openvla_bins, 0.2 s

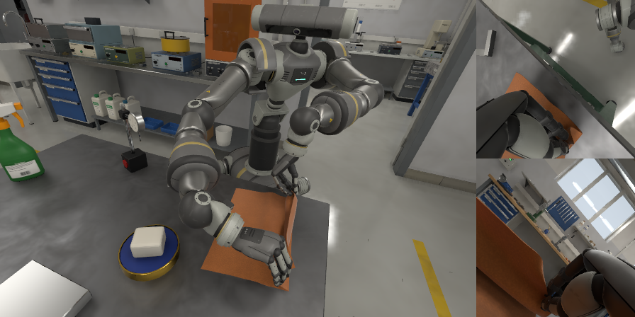R 84 217 435, 44 87 23, 83 -29 -47, 0, tips 14 31 105, 18 43 106, 4 41 107, -11 39 102, -24 40 92. L 151 91 643, 35 93 13, 85 -26 -46, 0, tips 11 -30 105, 18 -41 105, 2 -40 106, -10 -38 102, -23 -40 92. Camera 453, 6 -84 -53

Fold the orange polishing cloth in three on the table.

124 127 128 124 136 113 0 128 128 128 128 128 128 128 128 128 128 128 128 128 128 128 125 126 128 124 136 115 0 128 128 128 128 128 128 128 128 128 128 128 128 128 128 128
